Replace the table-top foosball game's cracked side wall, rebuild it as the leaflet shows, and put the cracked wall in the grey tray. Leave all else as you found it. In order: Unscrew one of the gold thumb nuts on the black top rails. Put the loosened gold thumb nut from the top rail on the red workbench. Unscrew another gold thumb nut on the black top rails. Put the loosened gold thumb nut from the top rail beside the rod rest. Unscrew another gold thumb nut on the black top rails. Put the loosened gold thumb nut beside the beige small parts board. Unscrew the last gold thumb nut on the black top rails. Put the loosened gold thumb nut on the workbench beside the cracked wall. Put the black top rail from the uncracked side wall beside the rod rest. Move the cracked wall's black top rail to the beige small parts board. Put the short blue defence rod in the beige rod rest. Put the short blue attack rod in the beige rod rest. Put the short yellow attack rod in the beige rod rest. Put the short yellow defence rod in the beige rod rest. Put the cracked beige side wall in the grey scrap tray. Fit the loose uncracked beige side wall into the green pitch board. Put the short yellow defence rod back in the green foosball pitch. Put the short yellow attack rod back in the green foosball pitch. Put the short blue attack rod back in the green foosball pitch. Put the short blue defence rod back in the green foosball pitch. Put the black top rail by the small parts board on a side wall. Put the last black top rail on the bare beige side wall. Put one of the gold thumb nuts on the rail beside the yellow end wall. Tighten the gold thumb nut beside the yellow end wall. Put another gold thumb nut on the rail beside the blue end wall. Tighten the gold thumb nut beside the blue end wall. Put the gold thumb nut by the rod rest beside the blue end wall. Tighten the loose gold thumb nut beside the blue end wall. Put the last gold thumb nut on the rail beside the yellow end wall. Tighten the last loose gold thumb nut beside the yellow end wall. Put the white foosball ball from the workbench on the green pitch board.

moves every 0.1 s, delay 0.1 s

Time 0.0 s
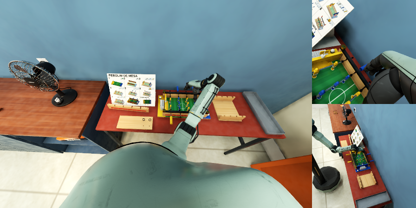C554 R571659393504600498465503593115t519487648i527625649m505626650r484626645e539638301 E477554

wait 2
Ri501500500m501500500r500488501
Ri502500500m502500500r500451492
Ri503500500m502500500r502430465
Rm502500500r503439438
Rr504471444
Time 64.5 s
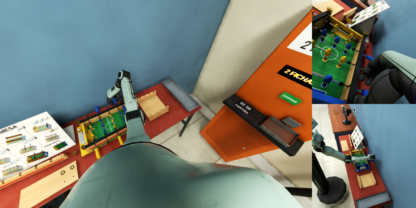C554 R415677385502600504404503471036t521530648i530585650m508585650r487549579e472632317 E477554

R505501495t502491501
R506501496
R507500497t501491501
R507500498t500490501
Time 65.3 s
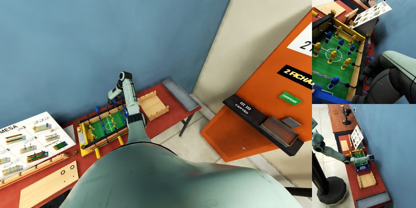C554 R418678382502600504404503471039t525527648i530585650m508585650r487549579e474636314 E477554

R507500503t494490501
R506500504t493492501
R506501505t493495500
R505500506t492498500
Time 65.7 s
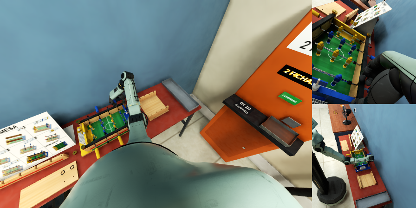C554 R421678382502600503404503471047t523519650i531585650m508585650r487549579e475636315 E477554

R504500506t492501500
R503500506t493503499
R502499506t494506499
R501499506t495507499
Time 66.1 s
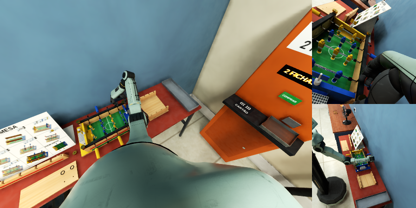C554 R422678384502600503404503471048t519519650i530585650m508585650r487549579e475635316 E477554

R500500506t496508499
R499499506t497509499
R498499505t498510498
Rt498510498
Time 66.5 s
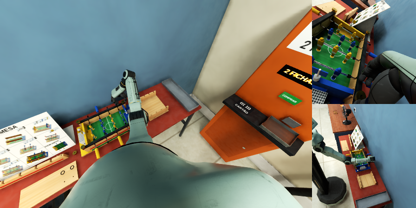C554 R422678387502600503404503471045t517522649i530585650m508585650r487549579e475633318 E477554

Rt499510498
R498499500t499511498
hold
R497499501t500512498
R495499502
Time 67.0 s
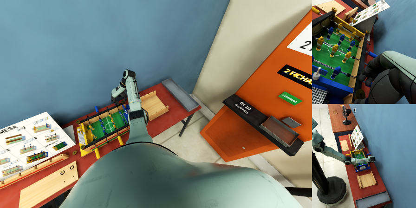C554 R423678387502600503404503471043t518523649i530585650m508585650r487549579e475632318 E477554

R493499504t500513498
R492499504t501513498
R492499503t501514498
R492499501t503514498
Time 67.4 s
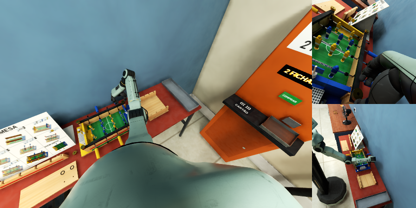C554 R421678389502600504404503471042t516524648i531585650m508585650r487549579e474630320 E477554

R492499500
R492499500t506512499
R493499499t507510499
R494499498t507506499
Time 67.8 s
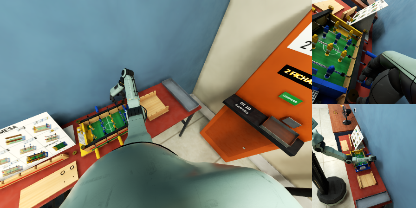C554 R418678390502600504404503471033t516533648i530585650m508585650r487549579e473628321 E477554

R495499497t507502500
R495500497t506499500
R496500496t505496501
R496500495t503494501
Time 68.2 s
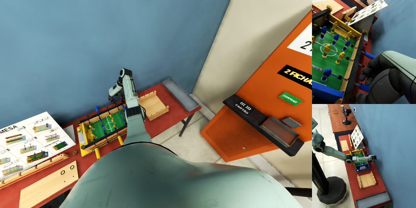C554 R416677389502600504404503471030t521537647i530585650m508585650r487549579e472628320 E477554

R497500495t503493501
R498500494t503493501
R499500493t504494501
R500500493t504494501
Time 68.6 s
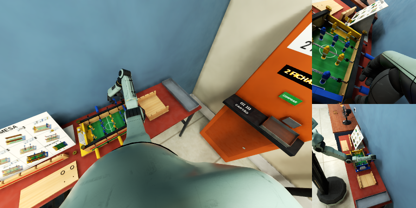C554 R415677388502600504404503471035t519531648i530585650m508585650r487549579e471629319 E477554

R502500493t505494501
R503500493t505493502
R503500494t505492502
R504500495
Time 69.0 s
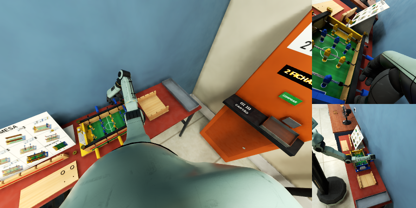C554 R414677385502600504404503471037t521530648i530585650m508585650r487549579e472632317 E477554

R505501495t502492501
R506501496
R507501497t501492501
R507501498t500492501
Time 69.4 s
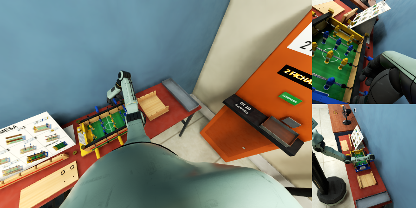C554 R415677383502600504404503471038t522529649i530585650m508585650r487549579e472634315 E477554

R508500499t499491501
R509500500t498490500
R509500501t497490500
R508500502t495490500
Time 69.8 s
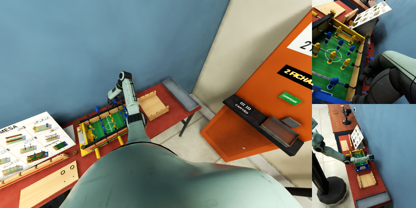C554 R418677382502600504404503471039t524527649i530585650m508585650r487549579e474636314 E477554

R507500503t494492500
R506500504t493493500
R506500505t493495500
R505500505t492497500
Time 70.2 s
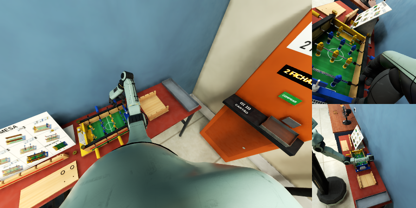C554 R420677382502600503404503471045t523522649i530585650m508585650r487549579e475636315 E477554

R504499506t492500500
R503499507t493502500
R502500507t494504500
R501500507t494506500
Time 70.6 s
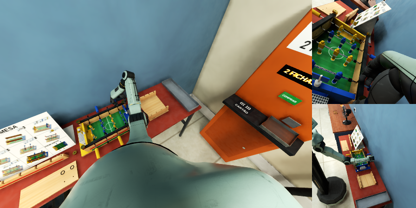C554 R422677384502600503404503471047t519519649i530585650m508585650r487549579e475635316 E477554

R499500506t495507499
R498500506t496508499
R498499505t497509498
R498499503t498510498
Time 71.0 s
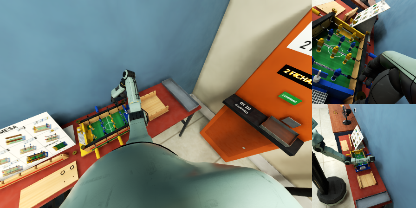C554 R422677386502600503404503471046t517521649i530585650m508585650r487549579e475633318 E477554

Rt499510498
Rt500511498
Rt500511499
R496499501t501512498
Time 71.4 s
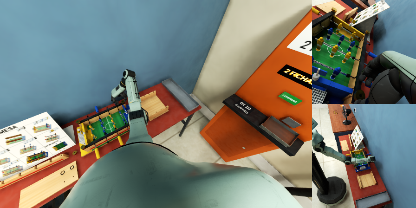C554 R422677387502600503404503471044t517523649i530585650m508585650r487549579e475632318 E477554

R495499503t501513498
R494499505t501513498
R493499504t501514498
R492499503
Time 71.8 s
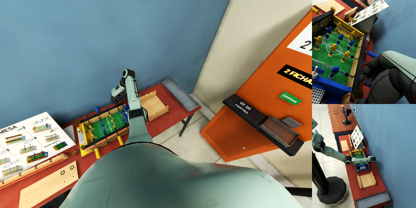C554 R421677389502600504404503471042t517524649i531585650m508585650r487549579e474630319 E477554

R492499502t502514498
R492499501t504513498
R492499500t505511498
R493499499t507509499
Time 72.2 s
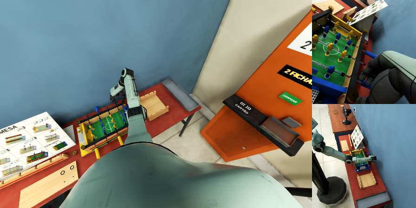C554 R419677390502600504404503471034t516533647i530585650m508585650r487549579e473628321 E477554

R495500498t507505500
R495501497t506501500
R495501497t505497501
R496501496t505495501
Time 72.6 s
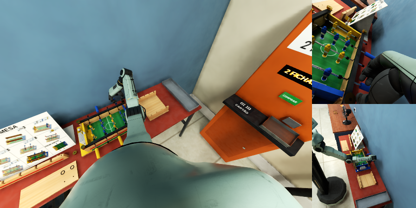C554 R416677389502600504404503471030t520537647i530585650m508585650r487549579e472628321 E477554

R496500496t504493501
R497500495t503492501
R498500495t503493501
R499500494t503493501
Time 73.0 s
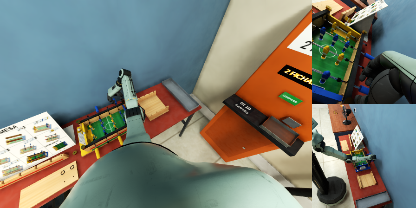C554 R415677388502600504404503471036t519530648i530585650m508585650r487549579e471629319 E477554

R500500493t504494501
R501500492
R502500492t506495501
R503501492t507494501
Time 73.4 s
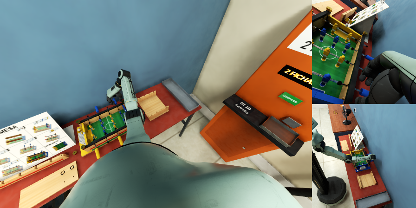C554 R414677385502600504405503470037t518529648i530585650m508585650r487549579e471631317 E477554

R505501494
R505501495t504493501
R506501496
R506501497t501492501
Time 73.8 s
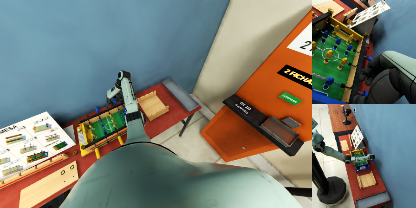C554 R415677383502600504404503471038t523529648i530585650m508585650r487549579e472634316 E477554

R507501498
R508500499t499492501
R508500500t498491502
R509500499t496491501
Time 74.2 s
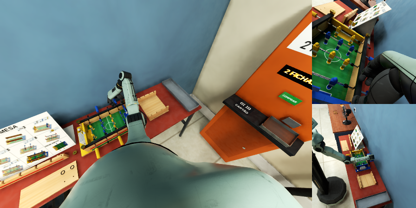C554 R417677382502600504404503471040t525527649i530585650m508585650r487549579e473636315 E477554

R509500498t494493501
R509500497t493496500
R509500497
R510500499t496501499
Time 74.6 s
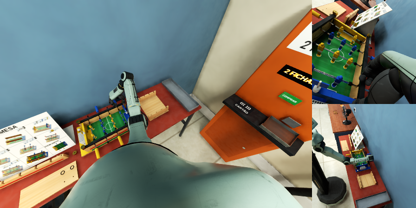C554 R421677380502600504404503471046t519520650i530585650m508585650r487549579e475638313 E477554

R510500504t500505499
R510500509t502506499
R507500512
R504501513
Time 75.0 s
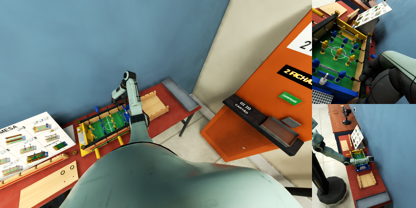C554 R425677384501600504404502471041t519526649i530585650m508585650r487549579e477636315 E477554

R503503513
R502503511
hold
R501500501
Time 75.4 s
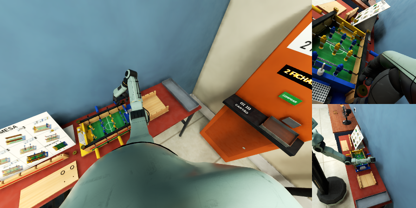C554 R426678388502600503404503471040t519526649i530585650m508585650r487549579e477632319 E477554

hold
R500500500
R499500500500507500500
R499500500500520500500
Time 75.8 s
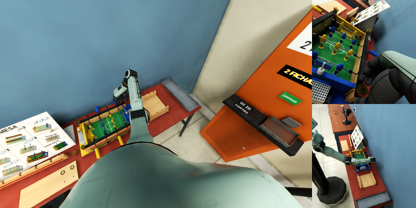C554 R426678388502600503403503475040t519526649i530585650m508585650r487549579e477633318 E477554

R500500499500531500500
R501500499501535501500
R500500500501537500500
R499500500500539500500
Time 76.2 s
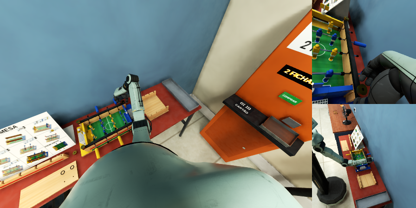C554 R427678390503600502404503526040t519526649i530585650m508585650r487549579e480646305 E477554

R499500500500539500500
R499501499500538500500
R499500499501537500500
R499500500501537500500
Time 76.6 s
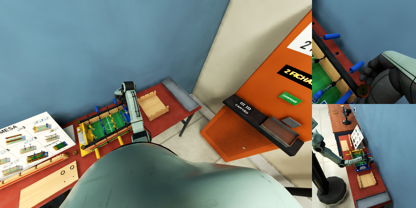C554 R429678390503600500435502576040t519526649i530585650m508585650r487549579e479654292 E477554

R499500500501536499500
R499501500500535499500
R499500500500536499500
R500501500500536499500
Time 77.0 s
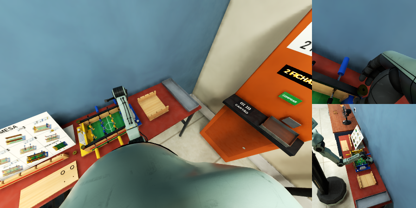C554 R430678389502600498484503599040t520526649i530585650m508585650r487549579e474656287 E477554

R500501500500536499500
R499501500500537499500
R498500501500537499500
R499500500499536498500i500499500m500499500
